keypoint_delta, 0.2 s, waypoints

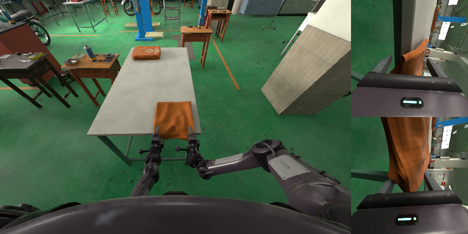R 96 692 401, -1 34 94, 0 -94 34, 78. L -117 691 398, -1 34 94, 0 -94 34, 96. Base. Head 0 52. Camera 693, 0 79 62, 100 0 0

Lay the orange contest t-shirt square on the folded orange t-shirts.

R500495497501491504500510497 L501495497499524492499476509 B500500500
